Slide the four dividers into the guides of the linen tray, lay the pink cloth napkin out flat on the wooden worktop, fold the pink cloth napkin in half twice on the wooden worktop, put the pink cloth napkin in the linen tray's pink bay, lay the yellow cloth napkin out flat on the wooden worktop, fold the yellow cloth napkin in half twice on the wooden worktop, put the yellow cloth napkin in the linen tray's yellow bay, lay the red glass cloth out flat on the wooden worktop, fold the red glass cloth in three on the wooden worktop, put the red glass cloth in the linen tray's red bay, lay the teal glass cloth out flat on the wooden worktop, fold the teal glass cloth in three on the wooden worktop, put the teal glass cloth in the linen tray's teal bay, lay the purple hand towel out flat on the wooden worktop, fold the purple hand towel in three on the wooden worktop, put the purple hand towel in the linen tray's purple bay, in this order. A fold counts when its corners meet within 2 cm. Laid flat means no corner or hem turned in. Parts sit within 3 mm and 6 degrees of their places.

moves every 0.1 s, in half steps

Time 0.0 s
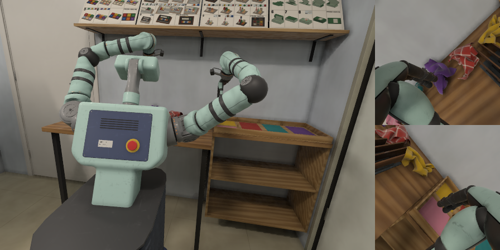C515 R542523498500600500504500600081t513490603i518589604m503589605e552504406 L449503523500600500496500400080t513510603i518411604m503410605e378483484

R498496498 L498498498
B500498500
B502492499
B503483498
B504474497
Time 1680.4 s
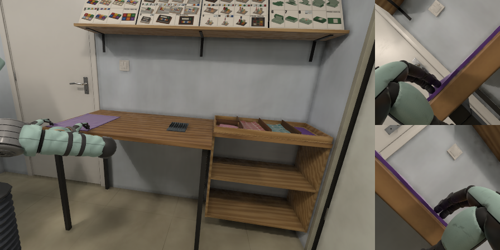C515 R351587508511570571510428569061t512502604i517576606m504576606e414574433 L292587516511569572490573432062t512498604i518424606m503424605e210581461

R500484498i500500499 L500482498m500500499
R500482498m499501499 L500482498i500499499m501500499
R500484498i501501500 L500484498
hold
hold
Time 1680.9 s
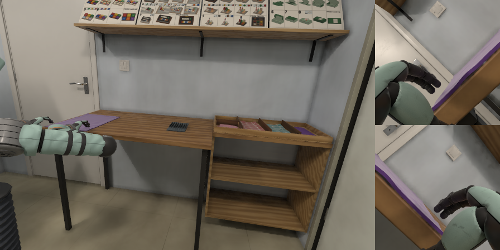C515 R351584508511570571510428569062t512502604i518576606m503576605e414573433 L292584516511569572490573432062t512498604i518424605m504424605e210580462

hold
hold
hold
L500496498
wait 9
R500498496 L500500496
R499500492 L499504494
R499504490 L499506492
R499506490 L501508492498500500500
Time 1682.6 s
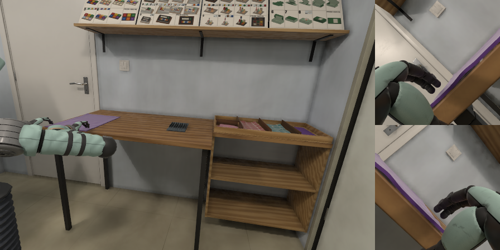C515 R351585507511570571510428569062t512502604i518576606m503576605e414574433 L292585515511569572490573432062t512498604i518424605m504424605e210581461

R499506490 L501506492
R501502492 L501504494
hold
R500498498
hold
hold
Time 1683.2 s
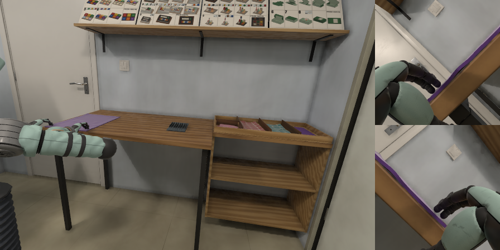C515 R351587506511570571510428569062t512502604i518576606m503576605e414575432 L292587514511569571490572431062t512498604i518424605m504424605e211582461

hold
L500498498
R500498498
L500500498
R500500498
hold
L500500498
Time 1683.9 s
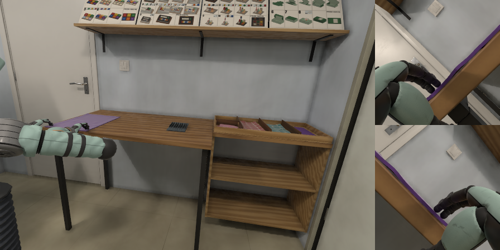C515 R351587506511570571510428569062t512502604i518576606m503576605e414575432 L292588514511569571490572431062t512498604i518423605m504424605e211582460

R500498498
R500500498 Li500500501
hold
Li500501501m499500501
hold
Li500502500
L500498498m500501500
R497498494 L497498494
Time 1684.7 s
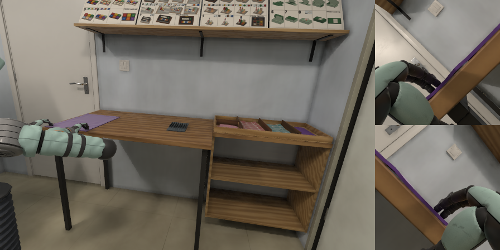C515 R351588506511570571510428569062t512502604i518576606m503577605e414576432 L292588514511569571490572431063t512498604i518423606m503423606e211582460

R497498490 L497498488i500502500
R499498488 L498498486
R498498486i499499499 L498498486i500503500m500502500
R498498486 L498498486
R499498488 L498498486
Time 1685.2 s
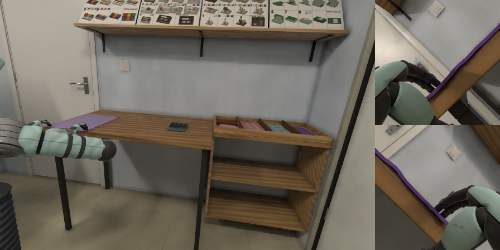C515 R350588503511570571510428569062t512502604i517577605m503577605e414577431 L292588511511569571490572431063t512498604i518423605m503423606e210584459

R499498488i500499500 L498498486
R497498488m501499501 L498500486
R497498492i500499501 Li500503500m500502499
L500498496m500503499
Rm500498500
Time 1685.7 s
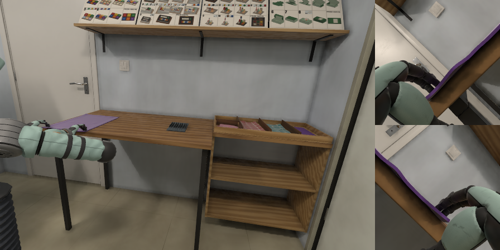C515 R350588501511569571510428569063t512502604i517577605m504577606e414578430 L291588509511569571490572431062t512498604i518423605m503424605e210585458

hold
Ri501498501m500497500
hold
Rt501501500i501499500m500498499 Lt500498500i500504500m500503500
R500498500i500501499m500500499 Lt500496500m500502500
R500496502500502500500t501506500i500498500m500499500 L502496500t501491500i500506500m500503500
R498494504t500503500m500497500 L502494502500498500500t500495500m500505500
R498492504t500505500i500494500m500494500 L502494504502498500500t500499500i500502500m500502500
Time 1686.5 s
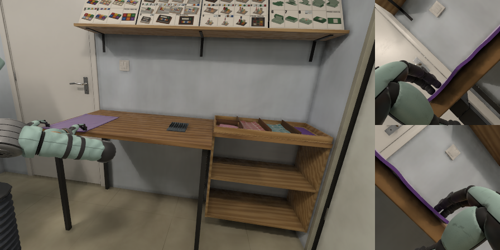C515 R350587502511569571510428569057t513506604i518576606m504576605e414578431 L292587510510569572491572432052t513492604i518426605m503427605e210585459

R500492504502500500500t500505500i500490500m500490500 L500492504t500496500i500505500m500502500
R501492506t500505500i500491500m500495500 L500492504t500497500m500502500
R500490504502500500500t500504500i500490500m500495500 L500490504502500500500t500495500i500506500m500508500
R500492502t500505500i500495500m500495500 L500490504t500495500i500506500m500511500
R500492502502500500500t500509500i500495500m500490500 L500492504502500500500t500491500i500510500m500512500
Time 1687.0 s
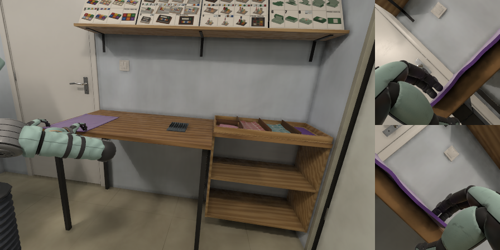C515 R350586503511568572510427567041t513513604i518566606m504567605e414578431 L292586511510568573491573433039t513486604i518434605m503435605e211584459

R500492500t500504500i500494500m500495500 L498492502t500496500i500506500m500505500
R500492500502500500500t500507500i500494500m500492500 L498490502502500500500t500493500i500508500m500505500
R500492500t500504500i500493500 L500490502t500497500i500504500m500505500
R500492500t500509500i500493500m500493500 L500490500t500492500i500509500m500505500
R500492498t499504500i500493500m500494500 L500492500t500496500i500505500m500505500
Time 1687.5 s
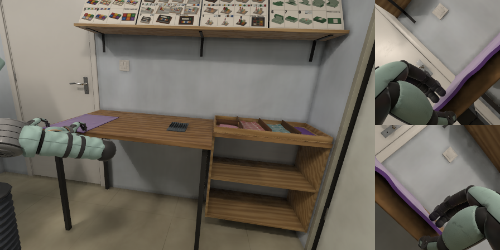C515 R350584504512567573510426567025t513521605i518558606m504558606e414577431 L292584512510567573491574433024t513479604i518442605m503442605e211584460

R500490498t499504500i500493500m500494500 L500492500t500496500i500504500m500505500
R500490498t500504500i500492499m500494499 L500490498t500497500i500505500m500505500
R500492498t500504500i500492499m500493499 L500490498t500496500m500505500
R500492498t500505500m500494500 L500490498t500496500i500505500m500505500
R500492498t500505500i499494500m500495500 L500492498t500496500i500505500m500505500
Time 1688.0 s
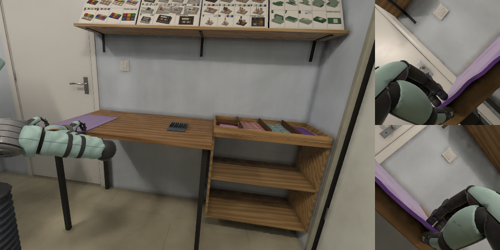C515 R350583504511567573510426567008t513528605i518548606m504549606e414577432 L292582512510567573491574433009t513472605i518450605m503450605e211583460

R500494498t500505500i499494500m500494500 L500492498t499496500i500505500m500505500
R500494498t500506499i500493499m500494499 Lt499495500i500506500m500505500
Rt500507499i500492498m500494499 Lt500495500i500506500m500506500
Rt500508499i500496499m500493499 Lt500495500i500506499m500506500
Rt500503499 Lt500493499i500507498m500507499
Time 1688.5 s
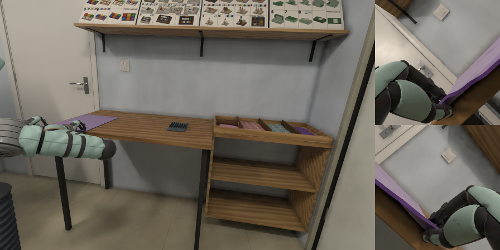C515 R351582504511567573510426567003t512530606i518546607m504544607e414576432 L292582512510567573491574433002t513470606i518456606m503456607e211583460

Rt500506498i499494498m500497498 Lt500493498i500505498m500504498
Rt501512496i499490496m500496497 Lt501486496i499509497m501506497
Rt502518494i498487495m500494496 Lt501481493i498512495m501508495
Rt502520494i498486495 Lt501480493
Rm501493497
L500498500
Rt503519493
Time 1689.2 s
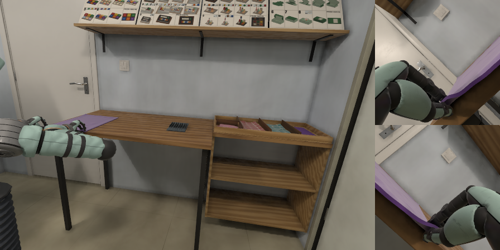C515 R350582504511567573510426567001t511531606i517545606m503543606e414576432 L292582512510567573491574433000t513469606i518457606m503457606e211583460

hold
L500496498
R500494500 L500494498
R502490500 L500490498e497488504
R502486500 L500486498e497486506
R500484502 L500482498e498490504
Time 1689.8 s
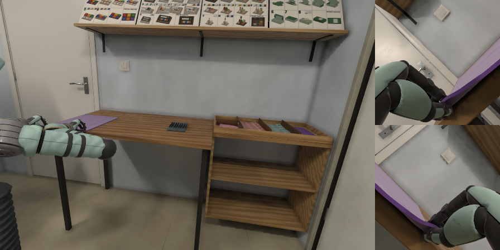C515 R351580504511567573510426567000t511531606i517545606m504543606e414575432 L292580512510567573491574434000t513469606i518457606m503458606e211581461

R498482502498498498500 L500482498e500494504
R498478502496498500500 L500480500498502500500m501506497e501492506
R500476504492500501500e499480512 L500476504492502501500e505488509
R501474508488500501500e498474514 L501474506488500501500e510484513
R501470508486500502500e496474515 L501472506484500502500
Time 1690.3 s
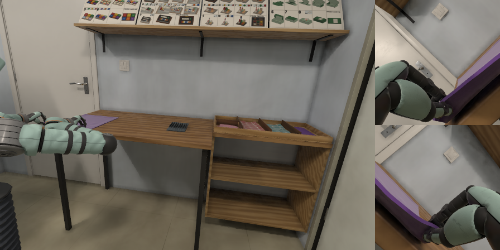C515 R351576506511572569510430571000t511531606i517544606m504543606e414571434 L292575514510571570490570430000t513469606i518457606m503459605e212579463

R501472508484500502500 L501472508484500502500
R501476508486500502500 L501476508486500502500
R499482506490500501500i500487495 L501480506490500501500
R498488502
hold
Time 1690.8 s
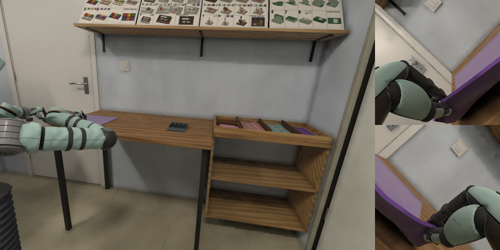C515 R351571508510579561511439578000t512530606i518543606m504543606e413566437 L292571515509578561489562422000t513469606i518457606m503459605e214575466

hold
hold
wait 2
R500490504494500501500 L502490504494500503500
R501484510488500503500 L503484512488500503500
R501478512480500504500 L506480515480502502500
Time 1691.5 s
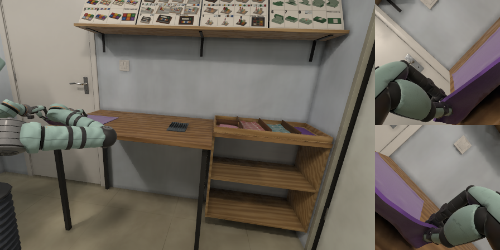C515 R351569509509583556512444582000t512530606i519543606m504543606e412565438 L293569517508582556488557419000t513469606i518457606m503459605e216573467

R504474514476498503500 L506476517474502503500
R502470516474498505500 L504472520474502505500
R500472518474498505500 L505472522474502505500
R501476522474498505500m500493497 L505476524474500503500
R503482524472500503500 L505480524474500503500
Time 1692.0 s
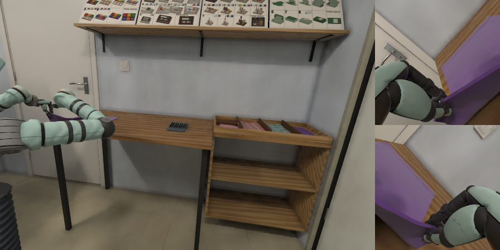C515 R352564515504594533512467593000t512530606i519542606m504542606e409557443 L294564523505594534485534407000t513469606i518457606m503459605e222565472

R505484524472500503500 L505482524472500505500
R503484526474500503500 L503484524472500505500
R503484526474500503500t503521493 L503484526474500503500
R505486526474500503500 L505486528474500503500
R505488528474500503500i498489495 L505488528474500505500
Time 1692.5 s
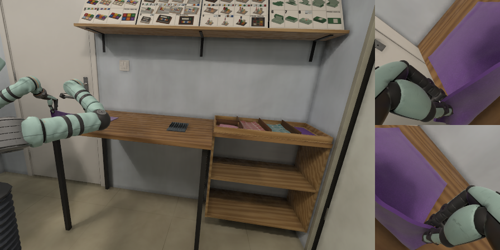C515 R353561522501600507513493599000t512530606i519542605m504541606e402549449 L296561531501600507484507402000t513469606i518457606m503459605e231556476

R506490530474500503500 L505488528474500505500
R504492532474500503500i497488495 L506490530476500503500
R504494530476500503500 L506492530476500503500
R505494526482500502500 L503494526480500502500
R504494518486500502500i496491496 L502494518488500503500
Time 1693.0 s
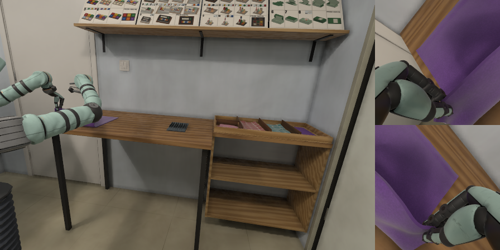C515 R354560530498599484513516598000t512530606i521539605m504541606e390543455 L297560538497599484484484403000t513469606i518457606m503459605e244547477

R501496508m500493497 L501496508494500503500
hold
hold
Rt503521493
Ri497490496
Rt503522493
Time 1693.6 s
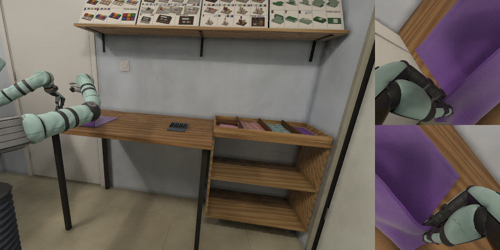C515 R354560530498598483513517598000t511530606i521538604m502541606e388542456 L297560539496598483484483403000t513469606i518457606m503459605e246545477

hold
L499496494
Rm502493496
hold
hold
R500496496
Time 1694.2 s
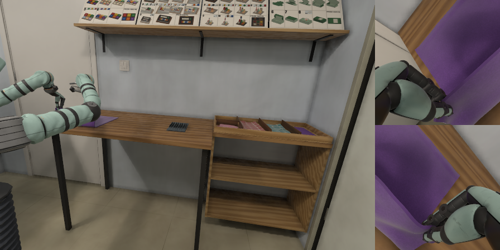C515 R354560530498598483513517598000t511531606i521538604m503542606e388542456 L297560539496598483484483403000t513469606i518457606m503459605e246545477

R499496494 L497498494 B501500500
R499496490 L497498490 B502500500
R499498490 L499498488 B504500500
R497498488 L496496486 B505500500
R496498486 L496496486 B506500500
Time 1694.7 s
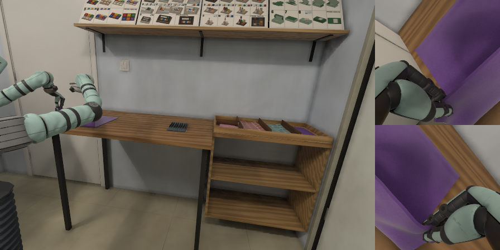C515 R354560530498599483513517598000t511531606i521538604m503542606e389543457 L297560539496599483484483403000t513469606i518457606m503459605e245546479

R496496482 L496496482 B507499500
R496494480 L496496480 B508499499
R497496478 L495496478 B509500499
R495498476 L495496476 B511500500
R493498475 L493498475 B512499500
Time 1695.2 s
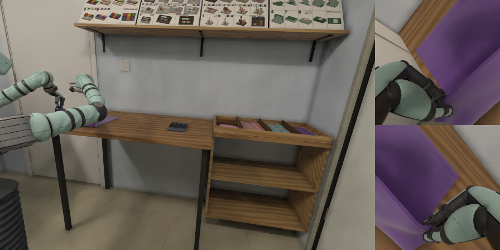C515 R354560530498599483513517598000t511531606i521538604m503542606e394543460 L297560539496599484484483403000t513469606i518457606m503459605e242547483

R495498474 L493498475 B512499500
R495496472 L495496472 B513500499
R494494470 L494496468 B514500499
R492496469 L490496469 B514499500
R492496469 L492496469 B515499500
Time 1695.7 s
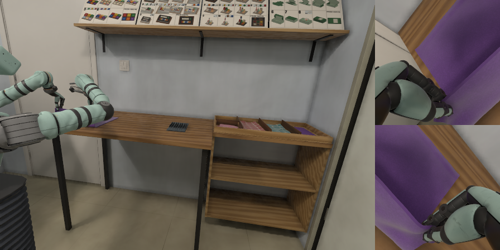C515 R354560530498599483513517598000t511531606i521538604m503542606e400542464 L297560538496599484484483403000t513469606i518457606m503459605e237548490

R494496466 L494496466 B516499499
R494496468 L492498467 B516499499
R492496467 L492496467 B516499500
R492494465 L492494465500498498500 B516499500
R492496465 L491496463 B517500499
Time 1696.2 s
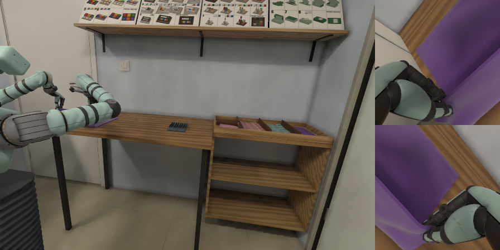C515 R355560530498599483513517598000t511531606i521538604m503542606e406541470 L297560538497599484484484403000t513469606i518457606m503459605e233546498

R492498465 L492496465 B517500499
R492496467 L492496467 B516499500
R492496467 L494496464 B516499500
R494496466 L494496464 B517499499
R492496467498498500500 L492496467e492502497 B516499499
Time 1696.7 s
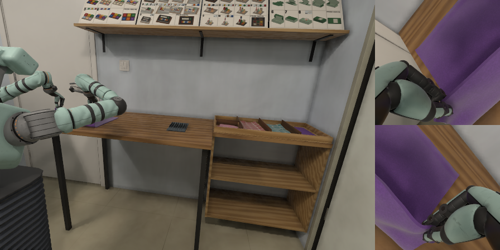C515 R355560530498599483513517598000t511531606i521538604m503542606e412538476 L297560538497599484484484403000t513469606i518457606m503459605e228543505

R494498468 L492498471 B515499500
R492496469 L492496469 B515499500
R492494471 L492494469 B515500499
R494496470 L494496470 B514500499
R493498473 L495498472 B513499500
